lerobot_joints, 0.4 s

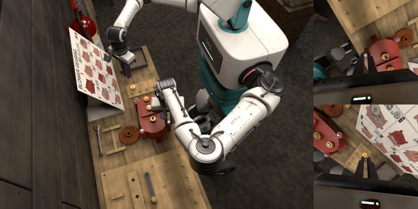R joints 87 44 -87 101 -92 91 -156, 465 -200 949, 0 0 -100, 55 -84 0, 12. L joints 98 32 -106 123 90 -77 163, 340 98 916, 0 0 -100, 96 -30 -1, 12. Torso joints 387. Base. Camera 459 559 1824, -8 -52 -85, -96 27 -7
{"right_j1.pos": 87.4, "right_j2.pos": 43.8, "right_j3.pos": -87.4, "right_j4.pos": 101.5, "right_j5.pos": -91.8, "right_j6.pos": 91.3, "right_j7.pos": -155.5, "right_grip.pos": 9, "left_j1.pos": 97.7, "left_j2.pos": 32.0, "left_j3.pos": -105.6, "left_j4.pos": 122.8, "left_j5.pos": 89.5, "left_j6.pos": -77.0, "left_j7.pos": 162.7, "left_grip.pos": 10, "t1.pos": 387.4, "forward.pos": 0.0, "left.pos": 0.0, "turn_left.pos": 0.0}

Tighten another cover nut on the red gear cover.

{"right_j1.pos": 87.4, "right_j2.pos": 43.8, "right_j3.pos": -87.4, "right_j4.pos": 101.5, "right_j5.pos": -91.8, "right_j6.pos": 91.3, "right_j7.pos": -155.5, "right_grip.pos": 0, "left_j1.pos": 97.6, "left_j2.pos": 32.4, "left_j3.pos": -105.6, "left_j4.pos": 123.4, "left_j5.pos": 88.8, "left_j6.pos": -76.8, "left_j7.pos": 157.5, "left_grip.pos": 0, "t1.pos": 387.4, "forward.pos": 0.0, "left.pos": 0.0, "turn_left.pos": 0.0}
